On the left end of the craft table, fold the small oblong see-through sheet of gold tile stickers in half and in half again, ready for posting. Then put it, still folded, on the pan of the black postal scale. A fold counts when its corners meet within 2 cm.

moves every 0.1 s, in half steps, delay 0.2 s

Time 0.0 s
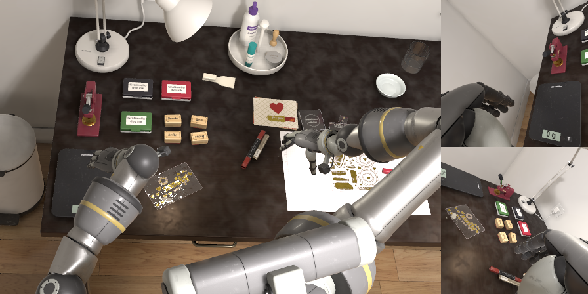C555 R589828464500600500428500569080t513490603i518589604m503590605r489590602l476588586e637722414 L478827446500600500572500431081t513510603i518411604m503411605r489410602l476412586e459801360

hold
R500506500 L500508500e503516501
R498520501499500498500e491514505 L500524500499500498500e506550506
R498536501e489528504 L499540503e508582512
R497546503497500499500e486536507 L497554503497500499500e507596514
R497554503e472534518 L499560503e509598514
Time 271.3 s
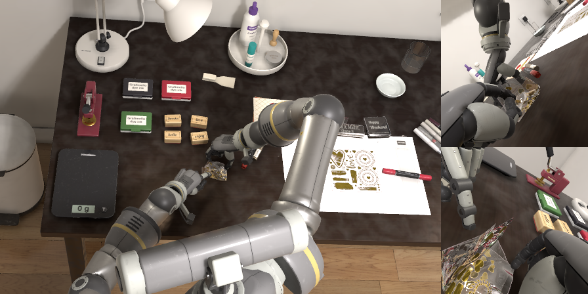C555 R547897502495599487408501540027t513511604i513564605m505537556r492534550l482534545e595788469 L531892477521593531449538423000t527435580i524408602m505467554r492468550l482468546e468853380

Rt499495500i499509500m500500505r500500503l500499502 L501474508
Rt499493500i499511500m500499506r500500503l501498503 L501472515
Rt500493500i500509500m500500504r500500503 L505474520
Rt500493500i500506500l500500501 L509482526
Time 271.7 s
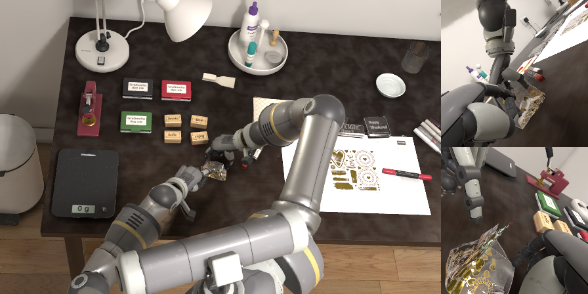C555 R547897502495599487408501540033t513508604i512571605m505537561r492534553l482533548e595788469 L531888479521593531449538423000t527435580i524408602m505467554r492468550l482468546e468851382

Rr500500502l500500501 L510492528
Rt499495500 L509500526
Rt499495500l500500501 L509504518
Rt499495500l500501501 L505502509
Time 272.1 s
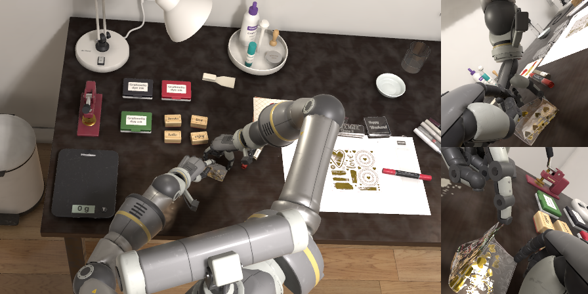C555 R547897503495599487408501540039t513505604i513576605m505537562r492534555l482532549e595788469 L533885484521593531449538423000t527435580i524408602m505467554r492468550l482468546e472848386

Rt499495500
Rt499495500i500500501
Rt499495500
L501508502
Rt500501500i500498500m500500499r500500499l500500499 L504522505
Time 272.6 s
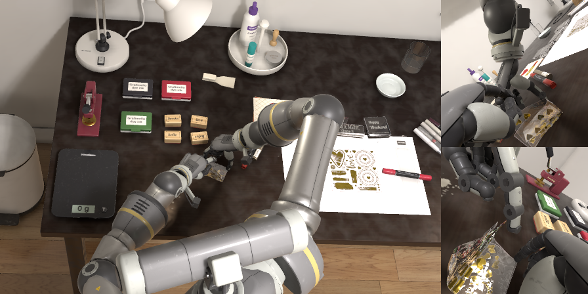C555 R547897503495599487408501540040t513504605i513577606m505537562r492534555l482533550e595788469 L534885485521593531449538423000t527435580i524408602m505467554r492468550l482468546e473847387

Rt500503500 L504532505e510504505
L503534501
Rm500500499 L498528494
L497520484
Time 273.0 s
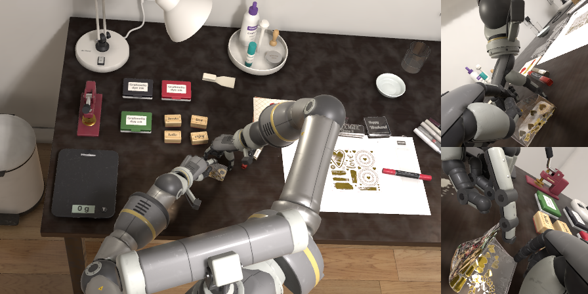C555 R547897503495599487408500540044t512501604i513577606m505537562r492534555l482533549e596788469 L534891486521593531449538423000t527435580i524408602m505467554r492468550l482468546e475848387

L494514477
L492512471
L490514472
L491518474
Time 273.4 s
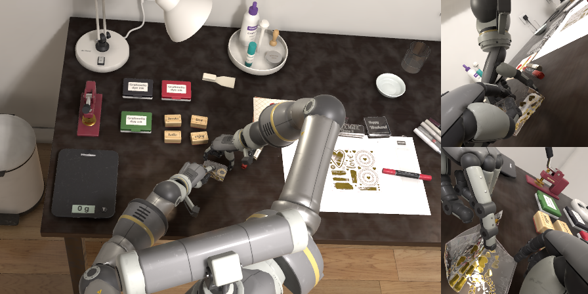C555 R547897502495599487408500540044t512501604i513577605m505537561r492534555l482533549e596788469 L534894482521593531449538423000t527435580i524408602m505467554r492468550l482468546e472852383

L491522475
L492522477
L495522480
L495522485
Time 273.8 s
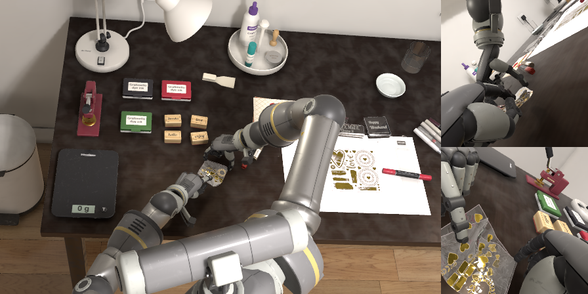C555 R547897502495599487408500540043t512501604i513577605m505537561r492534555l482533549e596788469 L531898476521593531449538423000t527435580i524407602m505467554r492468550l482468546e469856378

L495518491
L495516493
L496512495
L499510498
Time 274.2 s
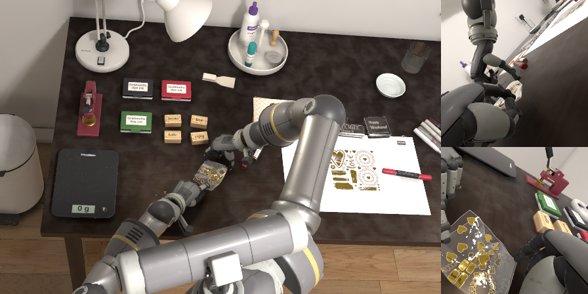C555 R547897502495599487408500540043t512501604i513577605m505537561r492534555l482533549e596788469 L530902472521593531449538423000t527435580i524407602m505467554r492468550l482468546e468859376

L500508500i499502501
hold
hold
Li500504501
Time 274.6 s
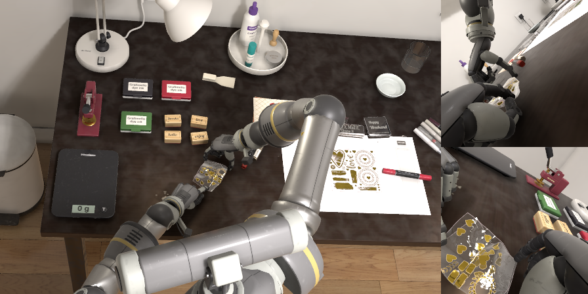C555 R547897502495599487408500540043t512501604i513577605m505537561r492534555l482533549e596788469 L530903472521593531449538423000t527435580i524406601m505467554r492468550l482468546e468859375

hold
R502506499
R502504499 Li500504502
R501500497 Li500505502
R501496497
R500492500 Li500505502
R500490500
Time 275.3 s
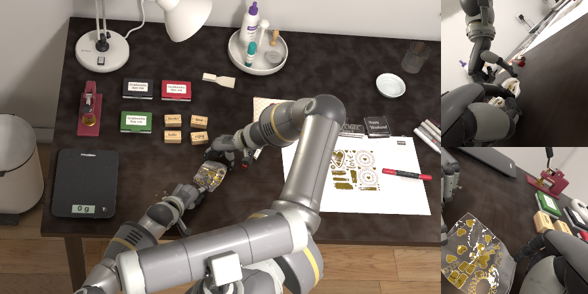C555 R547897502495599487408500540040t512503605i512576606m505537561r492534555l482533549e596787469 L530903472521592532449538423000t527435580i524407601m505467554r492468550l482468546e468859375

R499490498 Li500505502
R500488500
R501488502 Li499506502
R501488502
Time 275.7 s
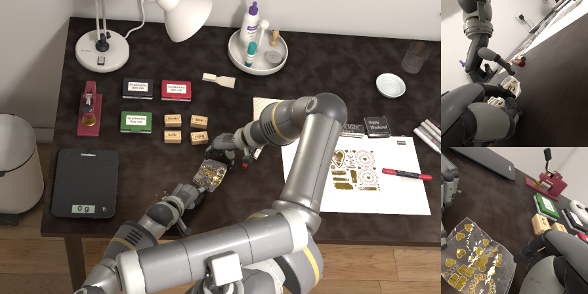C555 R547894502495599487408500540040t512503605i513575606m505537561r492534555l482533549e596785468 L530903472521592532449538423000t527435580i525407602m505467554r492468550l482468546e468859375

R501488504t500501500r500500499l500500499
R503490508t500499500i500502500m500500502r500500501l500500501
R502492512t500501500i500498500
R504496511t501500500i500500499m500500501r500500501l500500501
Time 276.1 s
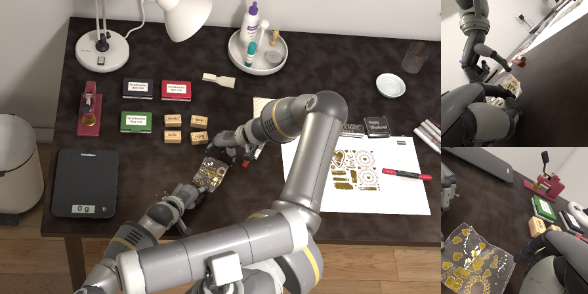C555 R548892503495599487408500540040t512504605i513576606m505537561r492534554l482533549e595783468 L530903472521592532449538423000t527435580i524407602m505467554r492468550l482468546e468859375

R503502509t500499500i500502500
R502506506t500502500i500499500
R498508501t500503500i500495500
R497510497i500496500
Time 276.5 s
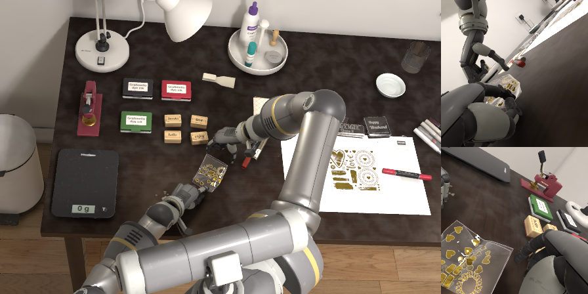C555 R548891505495599487408500540040t513504605i512576606m505537562r492534555l482533550e594783468 L530903472522592532449538423000t527435580i524407602m505467554r492468550l482468546e468859375

R497508497t500503500i500496500 Li500506502
R499504498t500499500i500499500
Rt500499500i500499500m500500499
R500502500t500501500i500499500m500499500
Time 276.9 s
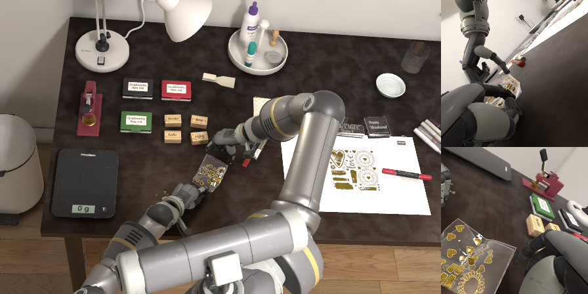C555 R548893504495599487408500540035t513506605i513571606m505537562r492534555l482533550e594784469 L530903472522592532449538423000t527435580i524407602m505467554r492468550l482468546e468859375

Rt500501500m500499500
Rt500501500i500498500m500500499
R501504504496500501500t500501500m500501500
R503510508492500503500t500504500i500497500 Li499507502
R501514508492500503500i500496500m500500501
R500514506492500503500t500504500i500496500
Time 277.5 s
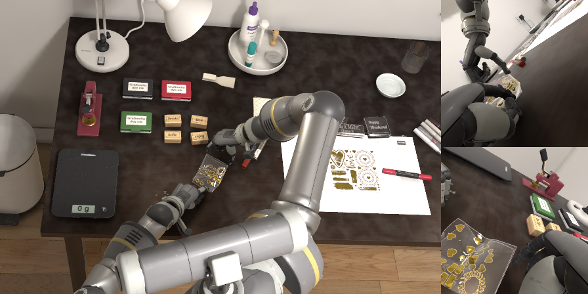C555 R548894505494599484408501540032t513508605i513569606m505537562r492534555l482533550e593785469 L530903472522592532449538423000t527435580i524408602m505467554r492468550l482468546e468859375

R501512502494500502500t500504500
R501512502i500496500 Li499506502
R500508500t500499500i500499500
Rt500500499
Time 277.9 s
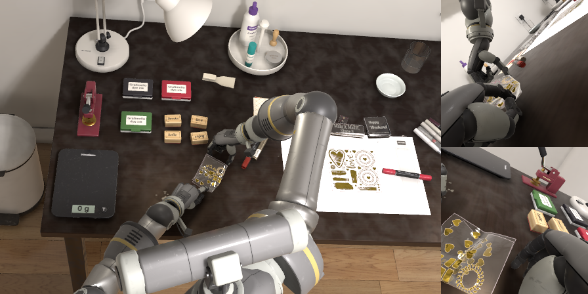C555 R548896505493598481408501540025t513512605i513565606m505537562r492534555l482533550e590788471 L530903472522592532449538423000t527435580i524408602m505467554r492468550l482468546e468859375

Rt500501500i500501500
hold
Rt500501500i500502500
R499502496t500499500
R495502491i500502500
R493500486 Li500505502
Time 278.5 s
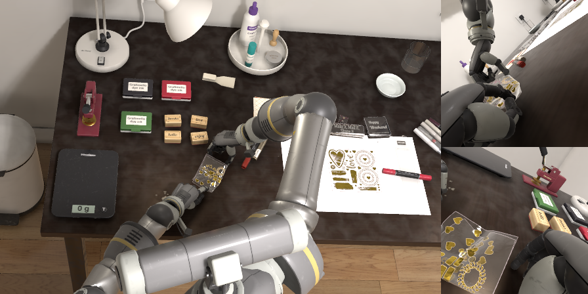C555 R548897505493598481408501540025t513513604i513565606m505536562r492534555l482533550e591788471 L530903472522592532449538423000t527435580i524408602m505467554r492468550l482468546e468859375

R491500482
R491500480
R491500480
R493500479
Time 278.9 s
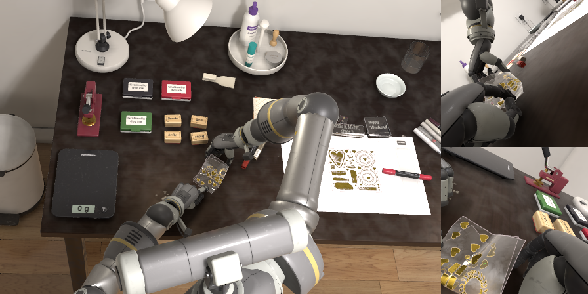C555 R546897501493598481408501540026t513512604i513566606m505536562r492534555l482533550e592788470 L530903472522592532449538423000t527435580i524408602m505467554r492468550l482468546e468859375

R493496481
R491494482
R492494484
R493492486
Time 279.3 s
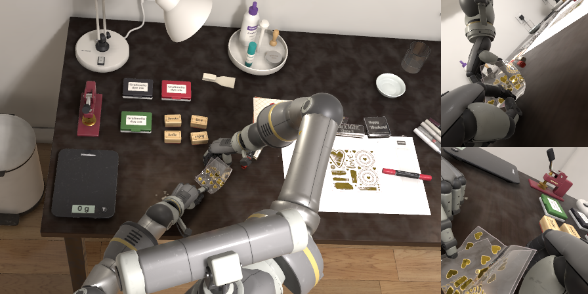C555 R545896497493598481408501540026t513512604i513566606m505536562r492534555l482533550e595786469 L530903472522592532449538423000t527435580i524408602m505467554r492468550l482468546e468859375

R492492484
R492492484
R495496485 Li499505501
R497498491
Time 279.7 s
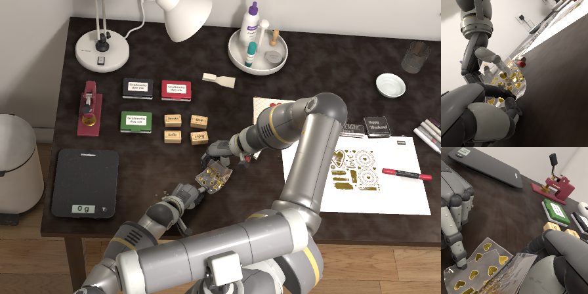C555 R543895494493598481408501540026t513512604i513566606m505536562r492534555l482533550e597785468 L530903472522592532449538423000t527435580i524408602m505467554r492468550l482468546e468859375

R499500498
hold
hold
R509504507
R519506512
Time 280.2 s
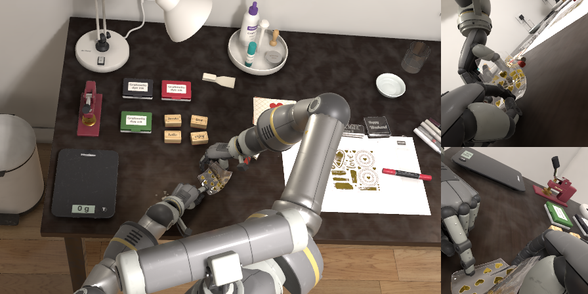C555 R542894492493598481408501540026t513512604i513566606m505536562r492534555l482533550e597785468 L530903472522592532449538423000t527435580i524408602m505467554r492468550l482468546e468859375

R523508517
R522506520
R524506521502500499500 Li500504502
R526506520504500499500
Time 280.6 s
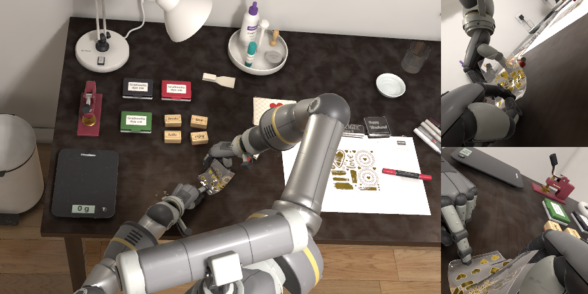C555 R547895496492598481408501540026t513512604i513566606m505536562r492534555l482533550e597785468 L530903472522592532449538423000t527435580i524408602m505467554r492468550l482468546e468859375

R525502517506500498500
R524498515508500497500
R523492511513500500500
R522484507517498505500
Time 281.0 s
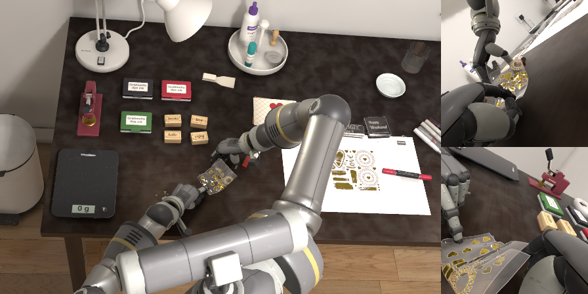C555 R552896499494598484408500540026t513512604i513566606m505536562r492534555l482533550e599786467 L530903472522592532449538423000t527435580i524408602m505467554r492468550l482468546e468859375

R515474499516488509500
R508466493512478511500
R505462490510472509500
R506460487506470506500
